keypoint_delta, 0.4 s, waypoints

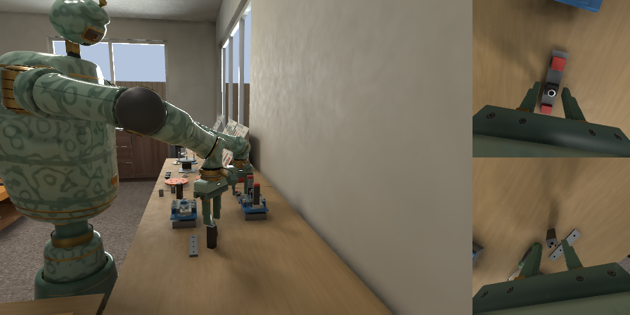R -69 341 796, 0 100 0, -49 0 -87, 40. L 18 407 1235, 0 100 0, -99 0 -15, 42. Base. Camera 1216, 0 20 98, 100 -1 0

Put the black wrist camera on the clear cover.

R500500500 L500503499529499505470499496 B500500500
